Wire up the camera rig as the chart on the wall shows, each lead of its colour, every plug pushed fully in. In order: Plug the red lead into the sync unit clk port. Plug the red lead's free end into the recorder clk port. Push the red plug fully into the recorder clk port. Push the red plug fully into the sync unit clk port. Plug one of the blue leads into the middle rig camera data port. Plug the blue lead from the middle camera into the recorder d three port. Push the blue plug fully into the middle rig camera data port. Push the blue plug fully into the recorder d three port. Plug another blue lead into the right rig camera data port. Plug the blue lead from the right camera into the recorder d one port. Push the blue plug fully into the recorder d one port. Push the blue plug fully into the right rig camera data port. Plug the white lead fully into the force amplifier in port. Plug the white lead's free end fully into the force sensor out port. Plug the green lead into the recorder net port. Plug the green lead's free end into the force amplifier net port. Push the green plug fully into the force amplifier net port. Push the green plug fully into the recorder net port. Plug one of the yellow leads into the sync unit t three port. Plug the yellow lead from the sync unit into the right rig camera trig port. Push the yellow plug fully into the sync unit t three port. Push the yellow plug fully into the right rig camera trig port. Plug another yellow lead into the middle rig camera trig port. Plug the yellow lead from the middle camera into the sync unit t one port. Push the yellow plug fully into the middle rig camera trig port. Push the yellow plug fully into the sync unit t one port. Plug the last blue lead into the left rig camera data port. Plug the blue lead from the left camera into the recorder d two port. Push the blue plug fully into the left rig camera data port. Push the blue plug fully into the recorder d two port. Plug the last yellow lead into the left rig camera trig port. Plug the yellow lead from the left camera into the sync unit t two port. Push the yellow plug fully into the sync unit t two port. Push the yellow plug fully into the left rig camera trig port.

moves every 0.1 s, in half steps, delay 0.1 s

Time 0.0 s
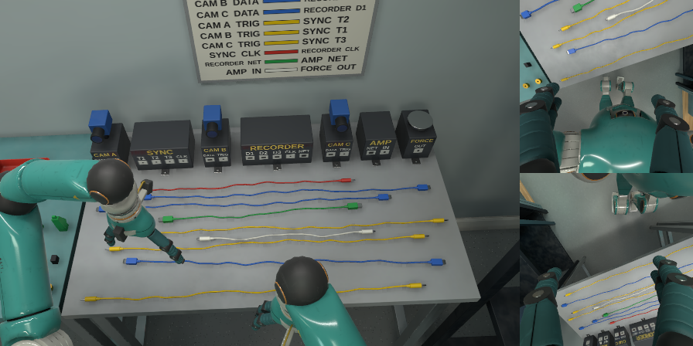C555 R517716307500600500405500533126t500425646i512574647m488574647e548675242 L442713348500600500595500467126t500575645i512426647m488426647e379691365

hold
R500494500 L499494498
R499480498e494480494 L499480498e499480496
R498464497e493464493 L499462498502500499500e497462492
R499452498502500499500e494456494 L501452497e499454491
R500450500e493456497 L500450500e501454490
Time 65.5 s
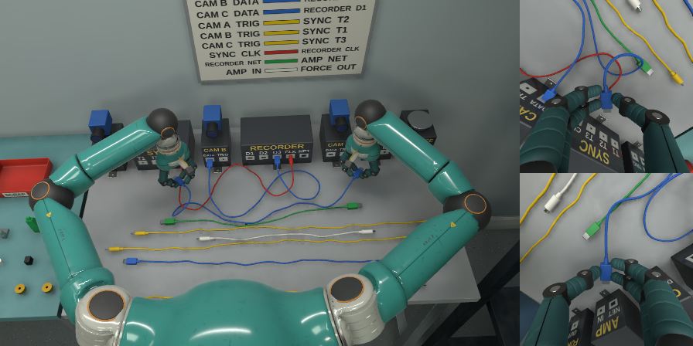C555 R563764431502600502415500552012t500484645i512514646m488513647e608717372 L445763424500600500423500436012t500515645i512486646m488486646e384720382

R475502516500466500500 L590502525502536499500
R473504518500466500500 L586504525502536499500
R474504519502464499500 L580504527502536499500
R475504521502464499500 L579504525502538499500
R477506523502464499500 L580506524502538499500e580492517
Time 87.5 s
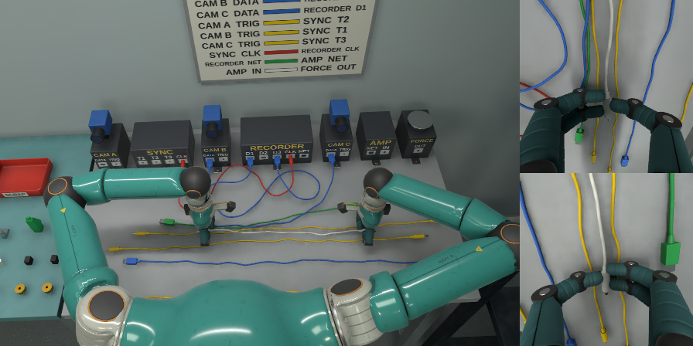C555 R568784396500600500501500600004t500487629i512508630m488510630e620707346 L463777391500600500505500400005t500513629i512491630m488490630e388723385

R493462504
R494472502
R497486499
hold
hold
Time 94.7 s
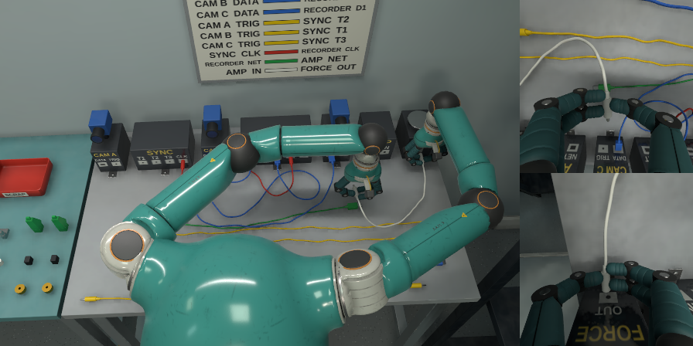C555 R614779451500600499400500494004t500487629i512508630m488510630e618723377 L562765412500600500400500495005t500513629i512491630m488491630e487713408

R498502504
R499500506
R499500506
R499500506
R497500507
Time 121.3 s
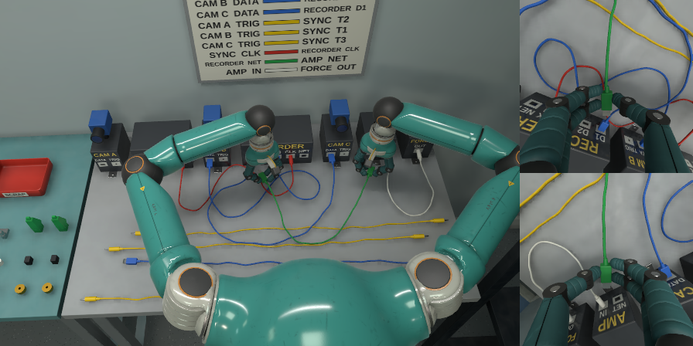C555 R573764433499600501408498539012t500485645i512513646m488513646e637706392 L502764427502600501409502459012t500516645i512487646m488487646e433720399

R516504521500464500500 L577502531502534499500
R519508521500464500500 L581502528500536500500
R517512522502464499500 L581504528502534499500t500493498i500506498
R515520526502470499500 L566518531502528499500t500492497i500507497m500506498
R510530529500474500500 L544532534502520499500t500491497i500508497
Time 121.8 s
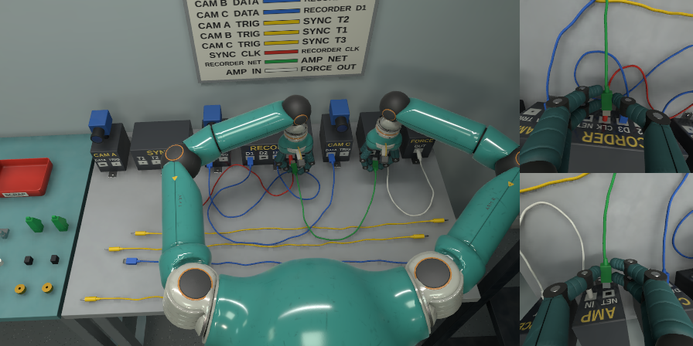C555 R578766439498600500400498505012t500484645i512513646m488514646e637707392 L524765435502600500400502490011t500516645i512487646m488487646e455719406

R504536528500484500500 L521542532502510499500
R499536527 L507542529t500493497i500507497
R498526525 L502530525t500494498i500506498m500505499
R500514522 L500516522i500505498m500504499
R502506513 L499508513500500500500t500494498
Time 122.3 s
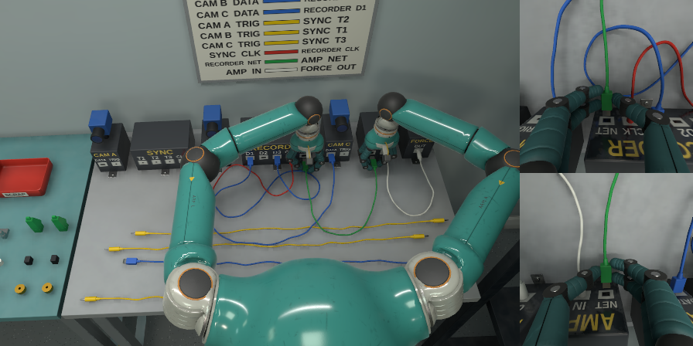C555 R579774446498600500400498493012t500484645i512513646m488514646e634712395 L530774444503600501400503500011t500515645i512487646m488487646e464724407

hold
hold
hold
hold
R501500502 L501498502498498501500
R501502504499500498500 L501498504497498502500
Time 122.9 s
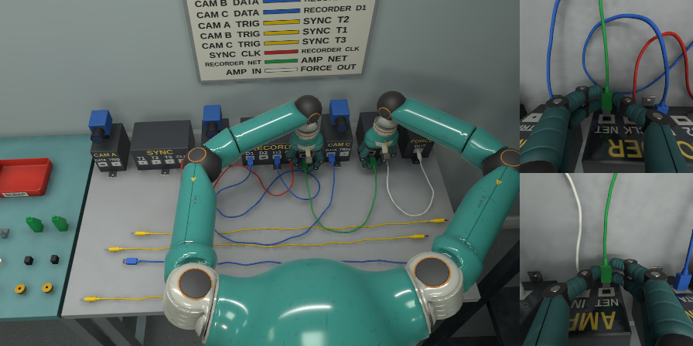C555 R579775448498600500400498493012t500484645i512513646m488514646e634712396 L530775445503600501400503500011t500515645i512487646m488487646e464724407

R501502509 L501498504
R502500511 L499500506
R501500509 L497500507
R500500507 L499498506
R499502506 L502500506
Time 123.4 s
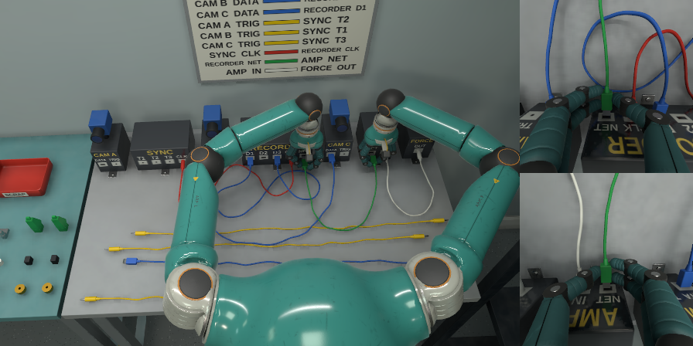C555 R579775450499600500400499493012t500484645i512513646m488514646e632713397 L529775447502600499400502499011t500515645i512487646m488487646e466724407

R499502506 L502500506
R502500506 L502500506
R502500506t500507497i500494498m500495498 L501500504
R501500504t500508497i500493498m500494498
Rt500509496i500492497m500493497 L499500503
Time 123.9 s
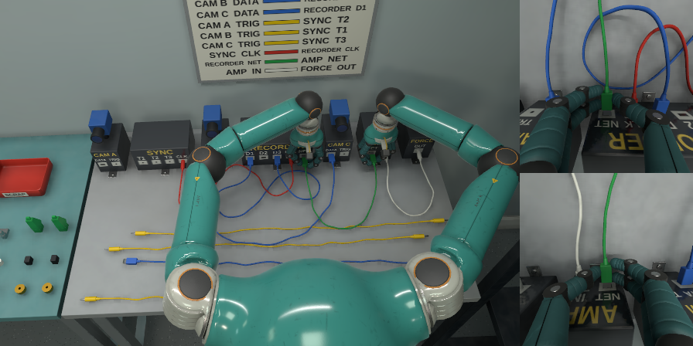C555 R579775451499600500400499493012t500485645i512513646m488514646e632713397 L529775448502600499400502499011t500515645i512487646m488487646e467723407

hold
Lt500492497i500507498m500506498
Lt500491497m500507498
Li500508497m500507497
hold
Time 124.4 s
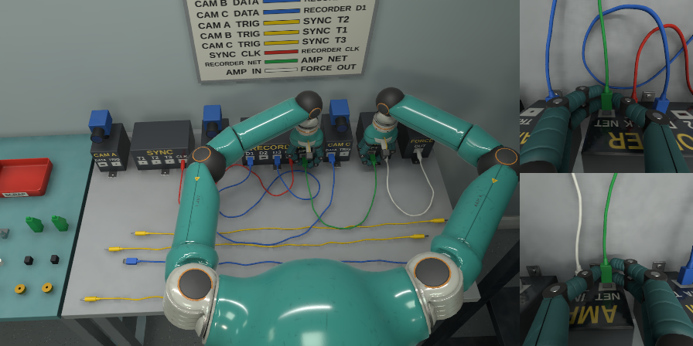C555 R579775451499600499400499493011t500485645i512513646m488514646e632713397 L529775448502600499400502499011t500515645i512487646m488487646e467723407

hold
R500500507t500514494i500488495m500489496 L501500504t500486493i500512495m500511495
R499500510t500513494i500489495 L499500506t500486494i500511496m500510496
R500500507t500504499i500496499m500496499 Lt500495499i500504499m500503499
R500500500t500499500i500501500m500501500 L499502503t500501500i500499500m500499500
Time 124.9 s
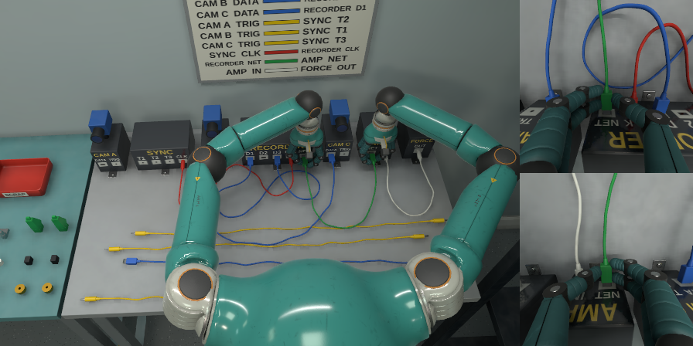C555 R579775452499600499400499493011t500485645i512513646m488513646e631713398 L529775448502600499400502499010t500515645i512487646m488487646e467723407

R500500500504500499500t500498500i500503500m500503500e507490493 L499502503504500502500t500503500i500498500m500498500
R501502497507498500500t500497500i500504500m500504500 L501504502508500502500t500504500i500497500m500497500
R499502496512496500500 L500504500513500501500i500497500m500497500
R498504494513496501500i500503500 L498504497514500503500t500502500m500497500
R498502497510498501500t500499500m500502500 L498500497510500501500i500497500m500497500
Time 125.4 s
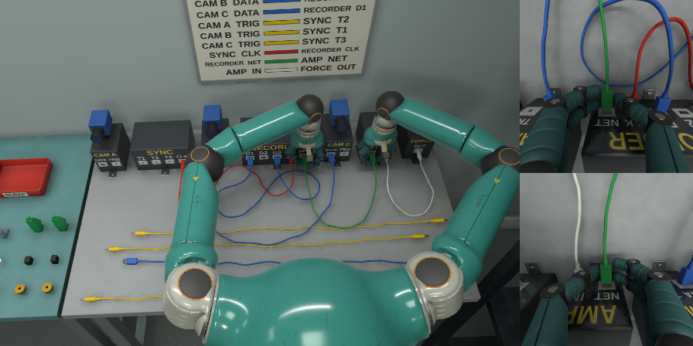C555 R579776451499600506400500491018t500482645i512517646m488517646e633712396 L529775449500600506400500499019t500519645i512484646m488484646e466723407

R499500498507498500500t500498500i500502500 L499500498507500500500
Li500498500
hold
hold
Rt500504500i500496500m500496500 Lt500496500i500505500m500504500
Li500505500
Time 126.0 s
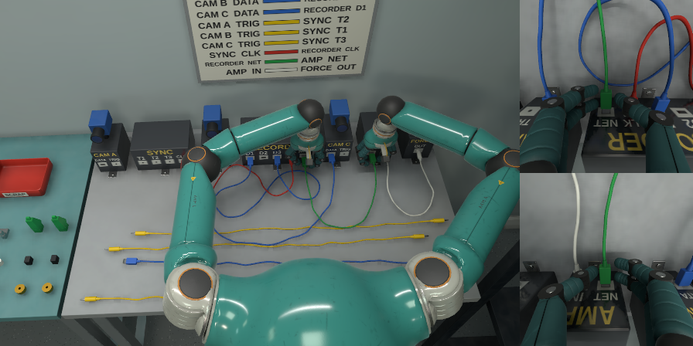C555 R579776451498599511401500490022t500480645i512519646m488519646e635712395 L529775448500599511400500499022t500520645i512481646m488481646e464723407

Ri500496500m500496500 Lt500496500
Ri500496500m500496500 Lt500496500i500505500m500504500
Rt500499500i500496500m500496500 Lt500501500i500502500m500504500
Ri500496500m500496500 Lt500501500i500500499m500504500
Ri500496500m500501500 Lt500492497i500506498m500504498
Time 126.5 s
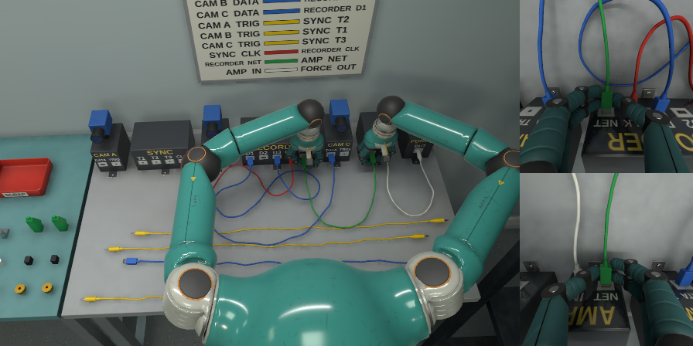C555 R579776451498599511401499490014t500482645i512513646m488513646e635712395 L529775448500599511400500499014t500517646i512486647m488486647e464723407

Ri500495500m500501500 Lt500483493i500512495m500509496
Rt500507498i500496498m500495498 Lt500477489i500516493m500514493
Rt500512496i500493497m500490497 Lt500479490
Rt500510496i500495497m500492497 Lm500514494
Rt500511496i500493497m500492497 Li500516494
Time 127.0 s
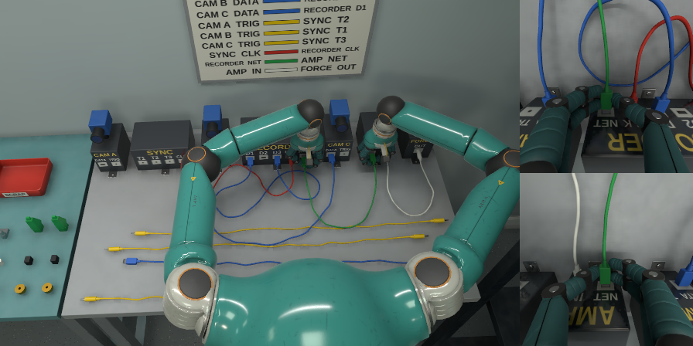C555 R579776451498599511401500490011t500484645i512511646m488512646e635712395 L529776448500599511400500499010t500514645i512487646m488487646e464723407

R501500502t500512495i500491496m500490496 L499500503
R502498506t500513495i500490496 L500498507
R503498508i500489496m500489496 L499498510
R502498511t500515494i500488495m500487495 L502498513
R502498513t500517492i500486494m500485494 L502500513
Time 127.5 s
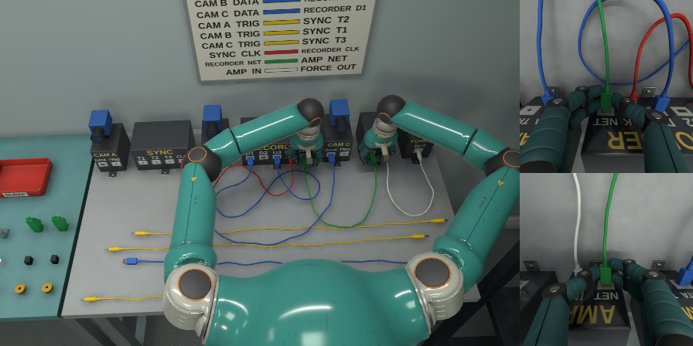C555 R579775451498599510401499490010t500484645i512511646m488512646e635712395 L529775449500599510400500500010t500514645i512487646m488487646e464723406

R500500514t500519491i500484493m500483493 L500498514
R501500516 L498500516
R502500518 L498500518e500490500
R502500521 L499500520
R502500521 L498500523
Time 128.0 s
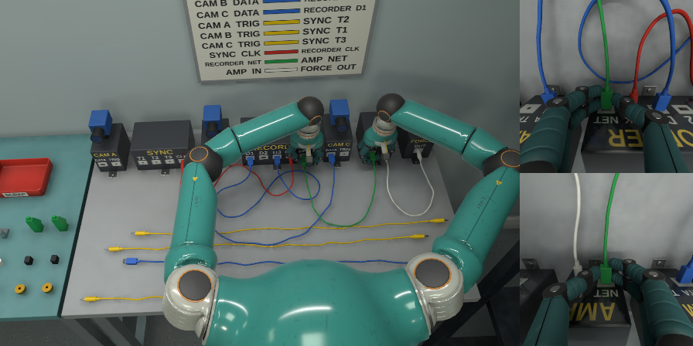C555 R579775453498600510401499489009t500485644i512511646m488512646e634712396 L529775450500600510400500500010t500514645i512487646m488487646e465723407

R502500518 L500500519
R502500518
R502500518 L499500517
hold
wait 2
R502500511 L499500510
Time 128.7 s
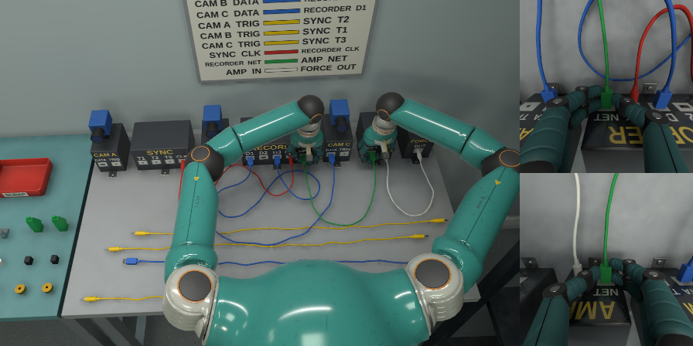C555 R579775453499600509401499489009t500485644i512511646m488512646e633713396 L529775451500600510400500500010t500514645i512487646m488487646e466722407

R502500503t500514494i500488495m500488495 L501500504t500485494i500513495m500511496
R501500502t500505498i500496498m500496498 L499500503t500495498i500504499m500504499
R500500500t500499500i500501500m500501500 L500500500t500501500i500499500m500499500
R502496499t500498500i500502500m500502500 L500498500t500502500i500498500m500498500
R501492497t500497500i500503500m500503500 L501492497t500503500i500497500m500497500
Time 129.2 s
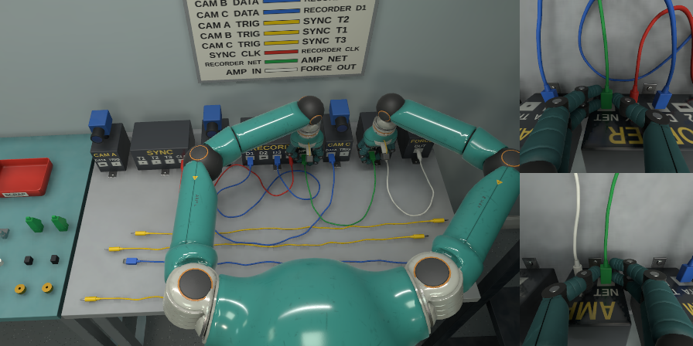C555 R579775453498599510401500490012t500484645i512513646m488514647e634712395 L529775451500599511400500499013t500516645i512485647m488486647e465722407

R502480492t500496500i500504500m500503500 L501480490t500504500i500496500m500496500
R502468484i500505500m500505500 L501468483t500502500i500497500
R501456473497500499500t500499500m500504500 L501458473497500499500t500502500
R502452463494500499500i500503500 L503452460494500499500i500499500m500498500
R501464451490500499500t500500501e512476485 L503462450490500499500t500501500i500499500e493488500
